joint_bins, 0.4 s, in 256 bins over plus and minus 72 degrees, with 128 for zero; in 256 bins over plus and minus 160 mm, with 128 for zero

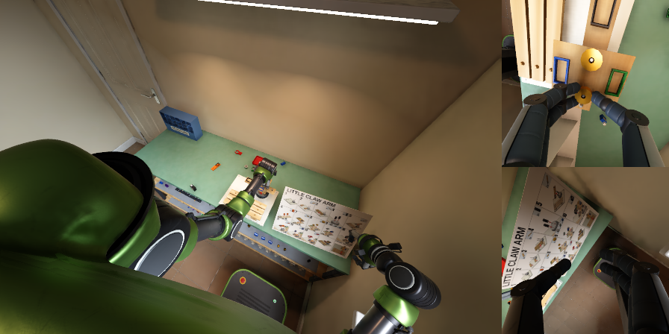R joints 17 -20 142 35 -83 129, 400 -242 1151, 26 -1 -97, -75 -63 -19, 41, tips 0 -30 145, 12 28 147, -12 29 147. L joints -3 19 68 -7 -53 -168, 630 200 943, -10 -1 -100, 99 11 -10, 15, tips 0 16 144, 12 -16 146, -12 -16 147. Torso joints 826. Base. Camera 99 35 1824, 54 28 -79, 46 -89 0

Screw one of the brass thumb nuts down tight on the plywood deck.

128 128 128 128 128 128 84 128 128 128 128 128 128 128 128 128 128 128 128 128 128 128 27 128 142 133 128 118 132 128 118 132 128 128 128 128
